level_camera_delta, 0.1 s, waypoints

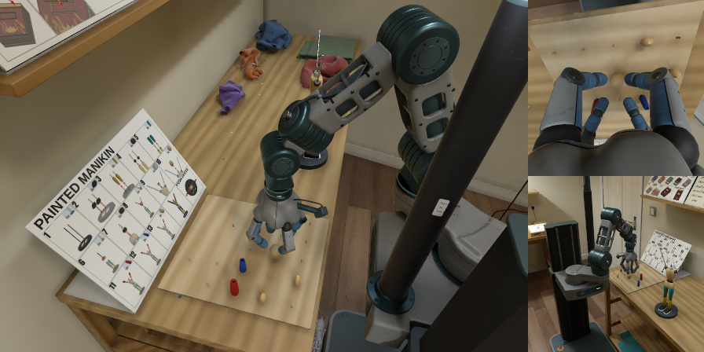R 30 675 504, 0 100 0, -92 0 -39, 46, tips 0 -33 158, 33 0 157, 0 32 157, -32 0 157. Base. Camera 758, 0 68 73, 100 0 0

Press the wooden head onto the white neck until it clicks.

R500520500499500500501t500498500i500500500m500501500r500500500 B500500500
